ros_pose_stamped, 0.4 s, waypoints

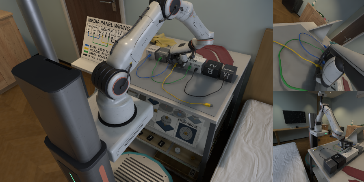R 666 26 32, 13 15 -98, -3 99 14, 1, tips 25 50 155, 26 81 157, 9 63 90, -14 61 80, -32 59 73. Base. Camera -374 -469 797, 59 48 -65, 58 -81 -8
pose: {position: {x: 0.6661, y: 0.0264, z: 0.0319}, orientation: {x: -0.010, y: 0.995, z: 0.073, w: 0.067}}
gripper: {position: 0.0008}
thumb: {thumb_x: 0.0248, thumb_y: 0.0500, thumb_z: 0.1550}
index: {index_x: 0.0260, index_y: 0.0807, index_z: 0.1566}
middle: {middle_x: 0.0093, middle_y: 0.0633, middle_z: 0.0898}
ring: {ring_x: -0.0143, ring_y: 0.0609, ring_z: 0.0797}
little: {little_x: -0.0317, little_y: 0.0594, little_z: 0.0726}
base: {forward: 0.0000, left: 0.0000, turn_left: 0.000}

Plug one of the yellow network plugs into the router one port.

pose: {position: {x: 0.6690, y: 0.0262, z: 0.0329}, orientation: {x: -0.010, y: 0.995, z: 0.073, w: 0.067}}
gripper: {position: 0.0000}
thumb: {thumb_x: 0.0257, thumb_y: 0.0545, thumb_z: 0.1534}
index: {index_x: 0.0262, index_y: 0.0765, index_z: 0.1544}
middle: {middle_x: 0.0093, middle_y: 0.0633, middle_z: 0.0899}
ring: {ring_x: -0.0145, ring_y: 0.0611, ring_z: 0.0793}
little: {little_x: -0.0311, little_y: 0.0594, little_z: 0.0729}
base: {forward: 0.0001, left: -0.0001, turn_left: 0.000}
